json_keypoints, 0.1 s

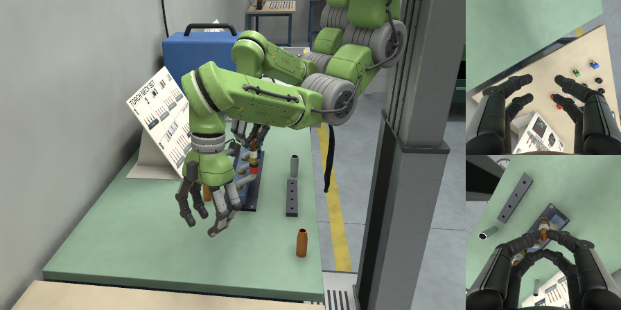R 326 97 184, 0 0 -100, 76 65 0, 5, tips 18 -9 146, 18 12 146, -18 5 145, -18 -5 145. L 370 485 201, 4 7 -100, -86 50 0, 34, tips 18 25 147, 18 -25 146, -18 -25 146, -18 25 146. Base. Camera 230 1089 652, 13 -88 -45, -99 -13 -3
{"right": {"points": [326.3, 96.4, 304.5, 316.8, 88.5, 184.4, 336.2, 105.0, 184.5], "thumb": [18.3, -9.2, 146.3], "index": [18.4, 12.3, 145.7], "middle": [-18.4, 5.2, 145.2], "ring": [-18.4, -5.1, 144.9]}, "left": {"points": [364.9, 476.7, 320.9, 346.6, 498.6, 201.2, 393.6, 471.3, 201.4], "thumb": [18.4, 25.2, 146.6], "index": [18.4, -25.2, 146.3], "middle": [-18.4, -25.0, 146.3], "ring": [-18.4, 24.8, 146.4]}, "base": [0.0, 0.0, 0.000]}

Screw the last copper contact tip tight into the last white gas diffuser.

{"right": {"points": [323.6, 96.2, 304.9, 314.8, 91.7, 184.8, 332.5, 101.1, 184.9], "thumb": [18.5, 8.9, 136.7], "index": [17.4, -8.7, 135.7], "middle": [-18.4, -16.1, 132.9], "ring": [-18.4, 15.0, 132.8]}, "left": {"points": [365.2, 477.5, 320.4, 346.9, 499.3, 200.8, 393.9, 472.0, 200.9], "thumb": [18.3, 25.5, 146.5], "index": [18.4, -25.1, 146.3], "middle": [-18.4, -24.2, 146.2], "ring": [-18.4, 24.3, 146.3]}, "base": [0.0, 0.1, 0.000]}
